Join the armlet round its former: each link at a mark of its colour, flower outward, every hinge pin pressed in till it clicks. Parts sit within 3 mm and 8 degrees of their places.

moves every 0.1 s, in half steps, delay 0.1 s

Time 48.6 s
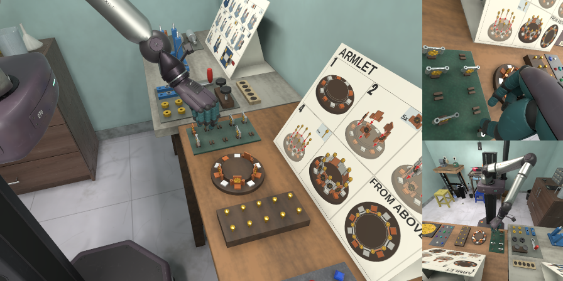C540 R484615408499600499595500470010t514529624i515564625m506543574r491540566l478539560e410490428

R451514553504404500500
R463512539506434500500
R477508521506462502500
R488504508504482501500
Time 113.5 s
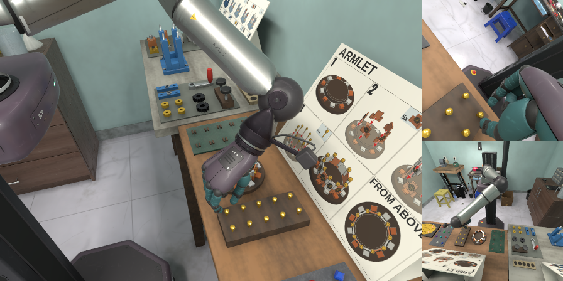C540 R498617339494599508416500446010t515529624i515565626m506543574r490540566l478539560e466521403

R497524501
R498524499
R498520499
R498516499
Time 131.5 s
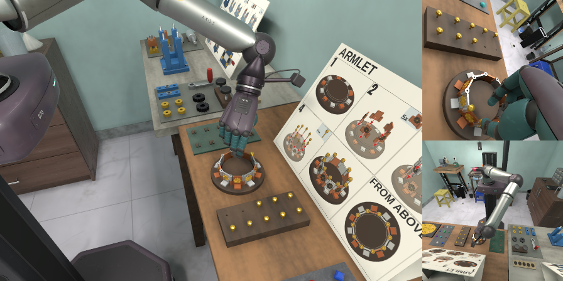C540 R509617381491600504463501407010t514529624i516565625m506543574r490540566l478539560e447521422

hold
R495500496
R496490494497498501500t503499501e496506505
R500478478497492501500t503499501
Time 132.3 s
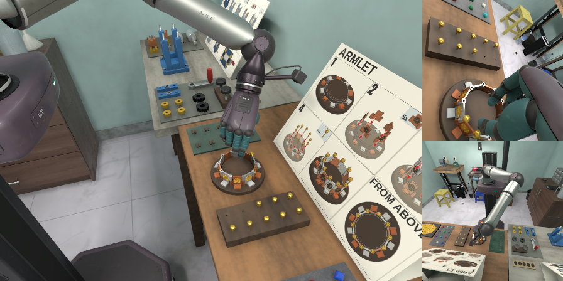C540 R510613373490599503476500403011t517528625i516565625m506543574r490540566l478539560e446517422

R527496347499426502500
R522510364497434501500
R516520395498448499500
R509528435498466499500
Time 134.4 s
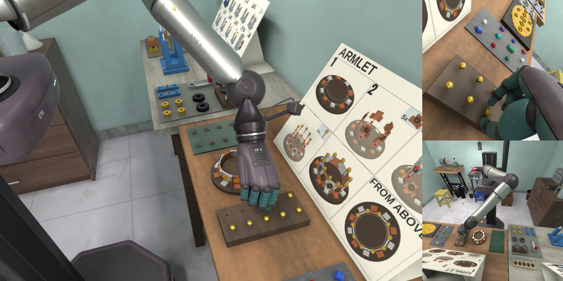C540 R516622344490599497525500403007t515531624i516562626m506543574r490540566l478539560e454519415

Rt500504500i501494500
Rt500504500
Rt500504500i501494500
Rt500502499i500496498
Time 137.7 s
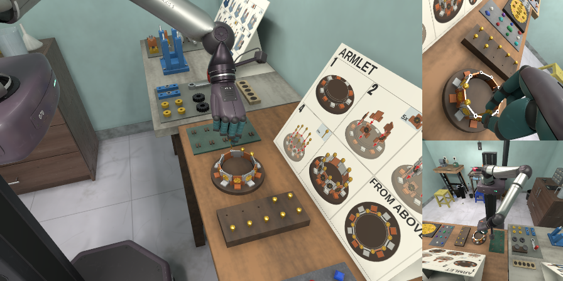C540 R504612385490599497525500403000t515536624i516556625m506545563r490543556l478542551e427513431

R499508497
R499506497
R499506497
hold
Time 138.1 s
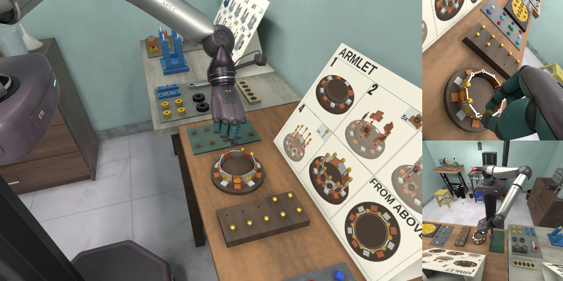C540 R504613385490599497525500403000t515536624i516556625m506545563r490543556l478542551e427514431

R499504497
hold
R499500497
hold
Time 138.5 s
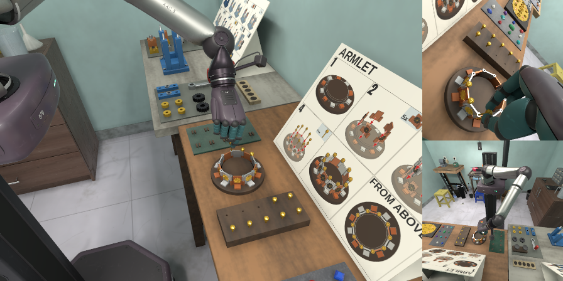C540 R504614385490599497525500403000t515536624i516556625m506545563r490543556l478542551e427514431

hold
R499502497
R499508497
R499512497
R499514497
R501512498501500498500
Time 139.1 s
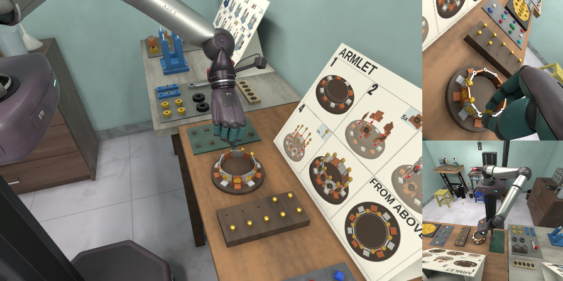C540 R504616385490599497525500403000t515536624i516556625m506545563r490543556l478542551e428515431

R498512499t502510497i502490496
R498508499t501503499i501497499
Rt500499500i500501500
Rt500497500i499503500
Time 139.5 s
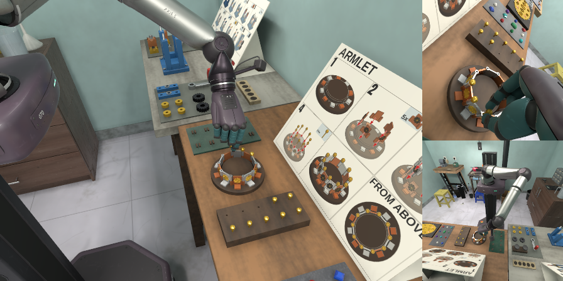C540 R504617385490599497525500403001t515535624i516557626m506545562r490543556l478542551e428516431

R499500497t500495500i499505500
Rt501493500i499508500m500499505r500498504l500499501
Rt500496500i499506500m500499504l501498505
Rm500499507r500498507l500499504
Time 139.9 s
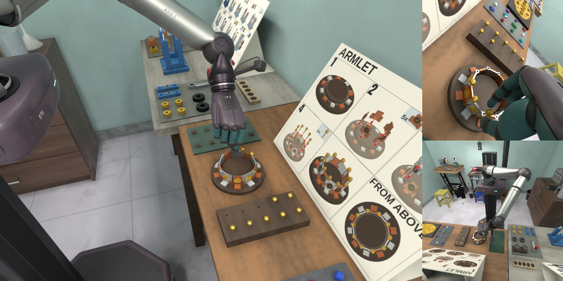C540 R504617385490599497525500403011t515529624i515564625m506544566r490541559l478540553e428516431

Rr500500504l500499502
R499494497m500501504r500500504l500500502
R499490497m500501503
R497482497m500500502r500500502
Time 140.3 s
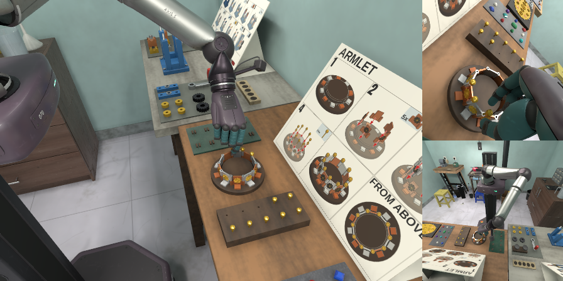C540 R504617385490600497525500403011t515529624i515565625m506544571r490541564l478540557e428516431

R499478493m500500502r500500502l500500502
R499476487m500500502
R502480479500498500500r500499501
R503486477l501500501
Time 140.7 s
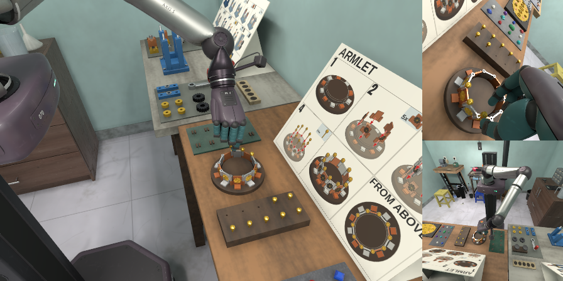C540 R504613383490600497525500403011t515529624i515565625m507544574r490541566l478540559e427513431

R504492478
R504500484l500499501
R502506490
R500510496
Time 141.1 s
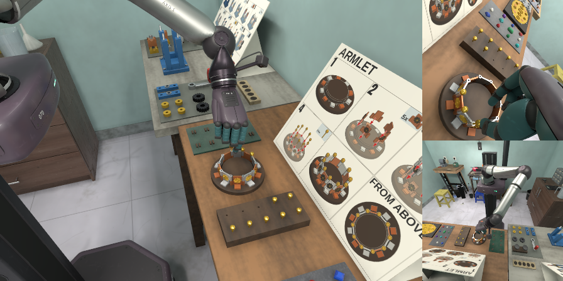C540 R504613381490599497525500403011t515529624i515565625m507544574r490540566l478539560e429513430

R499514497
R498516499
R498518499
R498520499t501500501l501500500
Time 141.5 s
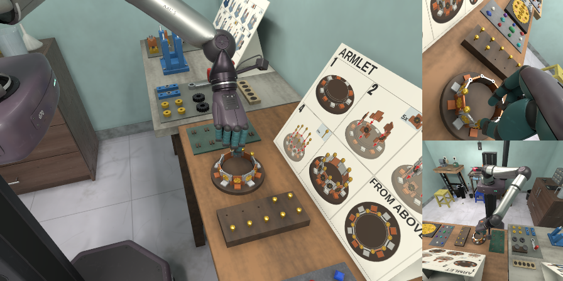C540 R505615381491600497526500403011t514529624i515565625m507544574r490540566l478539560e429514430

R496522499
R497520497
hold
hold
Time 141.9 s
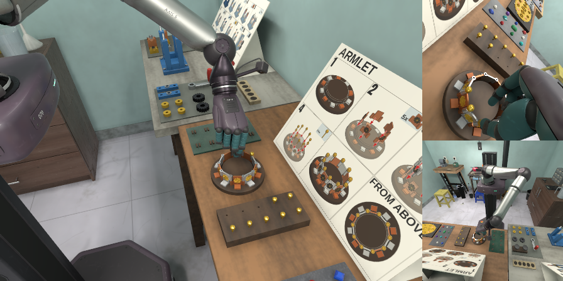C540 R505617381491600498526500403011t514529625i515565625m507544574r490540566l479539560e430515430

Rt502500500
Rt503500500
hold
R497504497
R497494497
R502484486500496500500t504500501
R513470468500486500500
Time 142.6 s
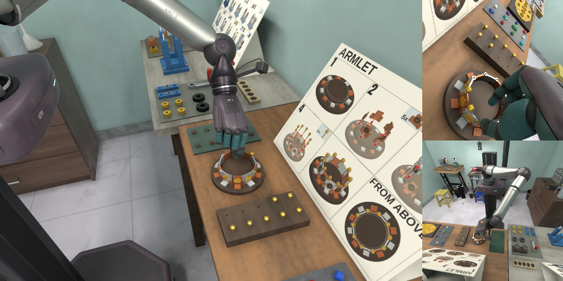C540 R505617381490600498526500403011t515529624i515565625m507544574r490540566l479539560e430514430

R532468437500470500500t501500500
R554476403500452500500t498500500
R568488374500438500500t498500499
R577494356498428499500
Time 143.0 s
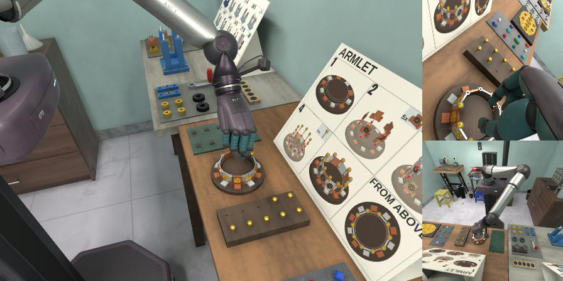C540 R510613371490599496543501409011t516529625i515565625m507544574r490540566l479539560e438507425

R572502363498430499500
R561514386498442499500
R542522422499458497500
R524528456
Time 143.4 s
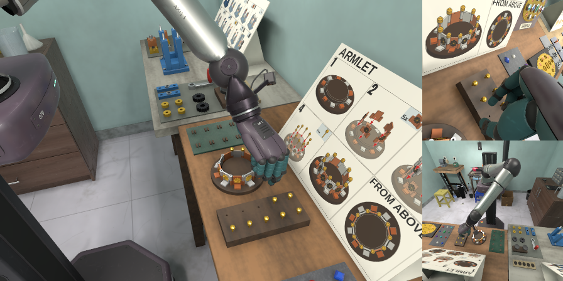C540 R522614350491599492572501430011t515529624i515565625m507544574r490540566l479539560e456498407

R511524478
hold
R500506496
hold
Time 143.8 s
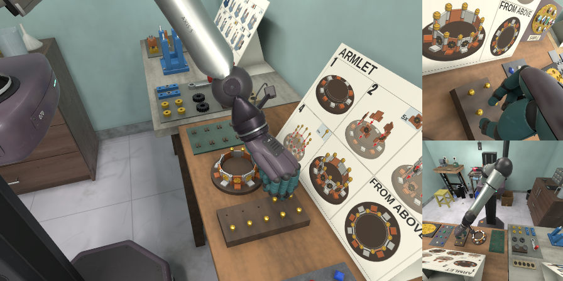C540 R524617346493599492577500436011t515529624i515565625m507544574r490540566l479539560e460499404

hold
R498506499
R501514498500498500500
R501522498
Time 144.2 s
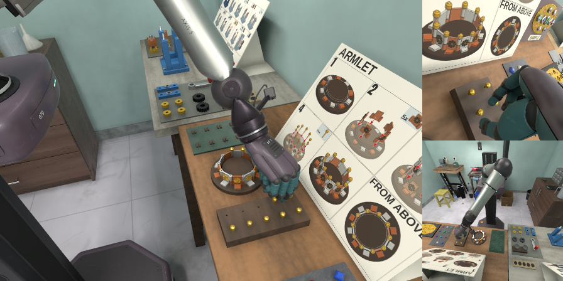C540 R524618346493599492577500436011t515529624i515565625m507544574r490540566l479539560e460500404

R501524498
R499520497
R498516499
hold
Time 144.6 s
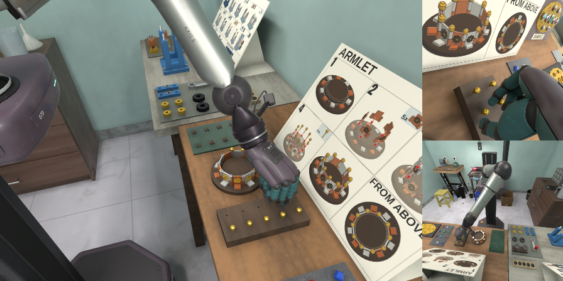C540 R524622346493599491577500436011t515529624i515565625m507544574r490540566l479539560e461503404

Rt500504500i501495500
R499502497
Ri500495500
R499500497t499503500i500495500
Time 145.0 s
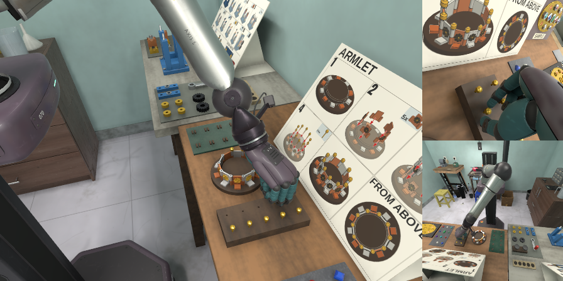C540 R524623346493599491577500436005t516532624i516561626m507544574r490540566l479539560e462504404

Rt499503500i500495500
Rt500503500i501494500
Rt500504500i500499499
R498500499502500501500t500501500i500497499
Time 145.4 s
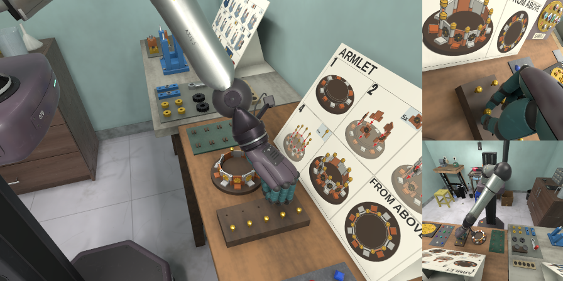C540 R524623346493599491577500436001t515535624i516557626m507544574r490540566l479539560e462504404

Rt501505498i502492497m500500499r500500499l500500499
Rt501510496i502486495m500500497r500500497l500500497
R499498497t502513495i503484494l501500497
R498488499m500500497r500500497
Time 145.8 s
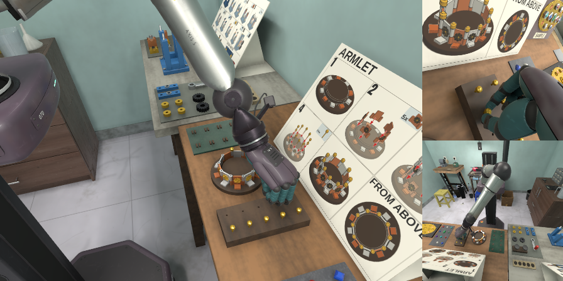C540 R524623346493599492577500436000t515536623i516556625m507544572r490540564l479539557e462503403

R498474499t501512496m500500497r500500497l501501497
R497446503m500500497r500500497
R489422511m500500497r500500497l500500498
R472416532t502512496m500500497r500500497l500500498
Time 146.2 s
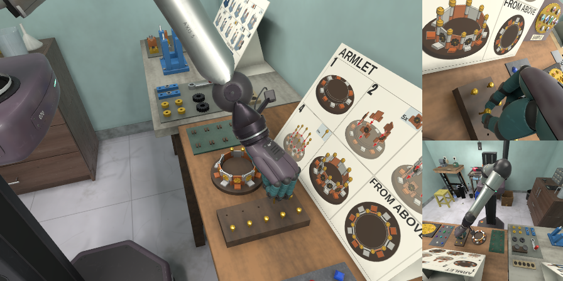C540 R524616347493599492577500436000t515536624i517556625m507544568r491540560l479540554e460498403

R451428558
R426454589m500500497r500501498l500501498
R408476612
R399490623
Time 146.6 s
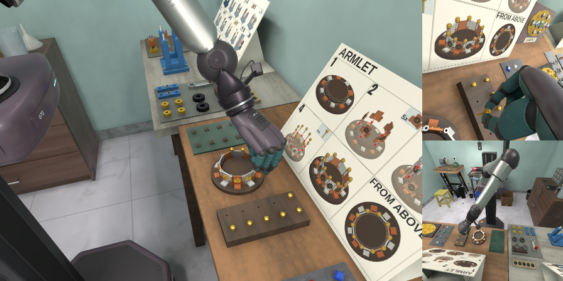C540 R514607359493599492577500436000t515536624i517555625m507544564r491540558l479540552e445491413

R400498621m500501498r499501499l500501499
R414506601
R435510575500500500500
R461514545t503512496r500502499
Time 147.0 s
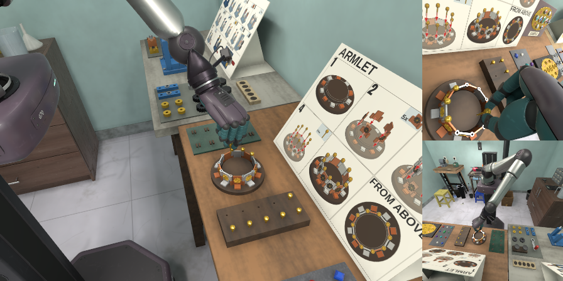C540 R500607377493599492577500436000t515536624i517555625m507545563r490541557l478541551e425494426

R478516522
R491512507
hold
hold
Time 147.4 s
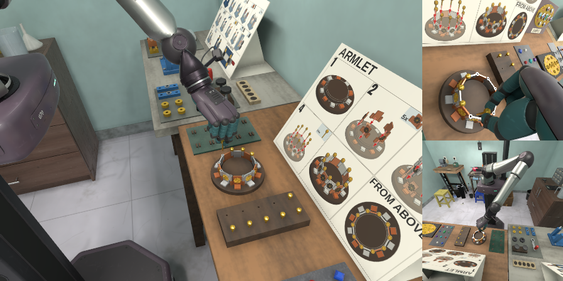C540 R498609380493599492577500436000t516536624i517555625m507545562r490543556l478541551e422496428

hold
R498504499
R498508499
R498512499
R498514499
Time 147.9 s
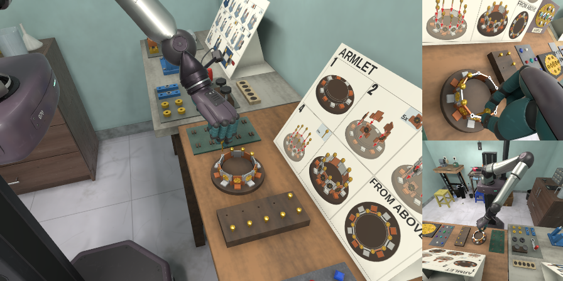C540 R497611380493599492577500436000t516536624i517555625m507545562r490543556l478541551e422497428

R498512499
R498512499
R498510499
R499508497
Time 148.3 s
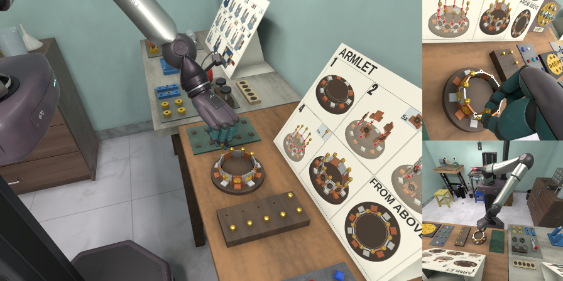C540 R497613381493599492577500437000t516536624i517555625m507545562r490543556l478541551e422498429

R499506497
R499504497
hold
hold
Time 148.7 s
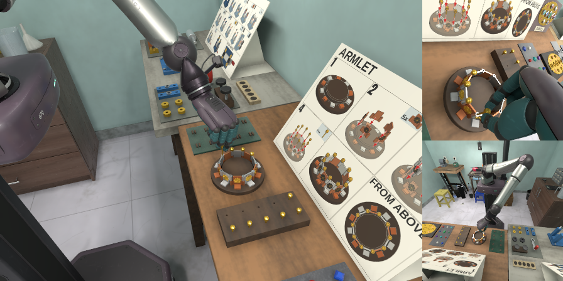C540 R497614381493599492577500436000t516536624i517555625m507545562r490543556l478541551e423499429

hold
R499504497
R499508497
R497512497
R497514497
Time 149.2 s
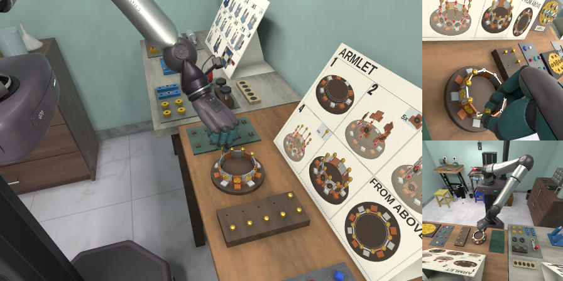C540 R497615381493599492577500436000t516536624i517555625m507545562r490543556l478541551e423500429

R497512497
R498512499t502510497i501490496
Rt501503499i500496499
Rt500499500i500501500
